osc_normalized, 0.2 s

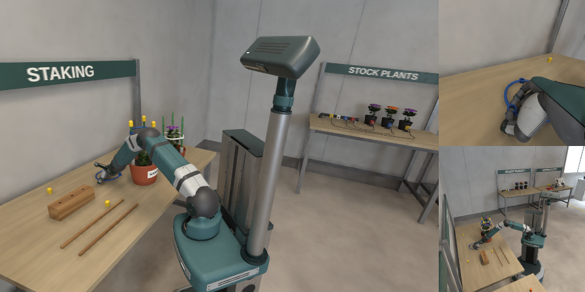R 405 -677 717, 56 -13 -82, -23 -97 0, 3, tips 18 31 106, 18 61 108, 6 36 73. Base. Camera 334 635 1461, -41 -83 -38, -91 41 9

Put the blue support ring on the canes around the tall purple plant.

[-0.003, -0.002, 0.126, 0.000, 0.000, 0.000, 1.00, 0.000, 0.000, 0.000, 0.000, 0.000, 0.000, 0.000, 0.000, 0.000, 0.000, 0.000, 0.000]
